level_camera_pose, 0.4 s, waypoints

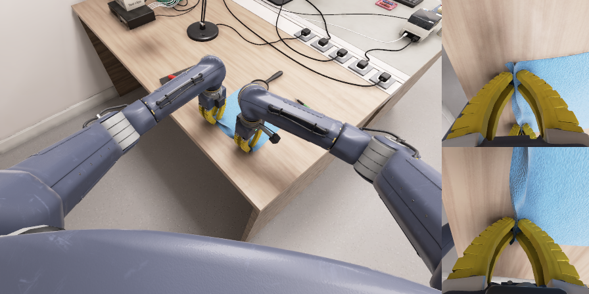R 95 716 453, 1 100 0, 71 -1 70, 3. L -30 716 579, 0 100 1, 71 0 70, 5. Camera 1470, 0 85 53, 100 0 0
R524679363501600500571499570003 L493679395500600501571500570005

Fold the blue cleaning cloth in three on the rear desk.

R524676364501600500571500570000 L493676395500600500571500570002
